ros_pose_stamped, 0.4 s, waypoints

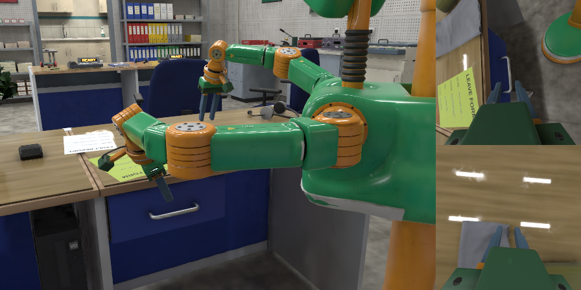R 487 -390 202, 27 -25 -93, -71 -70 -2, 27. L 436 38 124, 1 -56 -83, -64 64 -43, 30. Camera 67 771 476, 30 -91 -29, -95 -31 -1
right_pose: {position: {x: 0.4872, y: -0.3897, z: 0.2019}, orientation: {x: 0.906, y: -0.379, z: 0.178, w: 0.066}}
right_gripper: {position: 0.0265}
left_pose: {position: {x: 0.4355, y: 0.0379, z: 0.1242}, orientation: {x: 0.326, y: -0.899, z: 0.275, w: 0.097}}
left_gripper: {position: 0.0297}

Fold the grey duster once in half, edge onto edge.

right_pose: {position: {x: 0.4908, y: -0.3902, z: 0.1603}, orientation: {x: 0.906, y: -0.379, z: 0.177, w: 0.066}}
right_gripper: {position: 0.0215}
left_pose: {position: {x: 0.4359, y: 0.0382, z: 0.1238}, orientation: {x: 0.326, y: -0.899, z: 0.275, w: 0.097}}
